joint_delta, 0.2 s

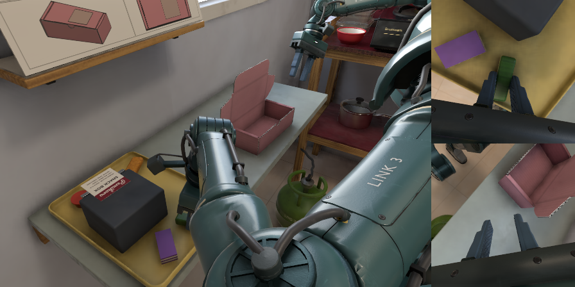R joints 103 62 -112 102 -56 63 -124, 448 -215 120, -3 53 -85, 47 76 46, 36. L joints 41 83 -59 127 64 -75 71, 357 365 22, 18 9 -98, 42 -91 0, 22. Torso joints 326. Base. Camera 68 621 475, 54 -61 -58, -76 -65 -2

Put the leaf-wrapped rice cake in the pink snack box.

L511505511507517485496498
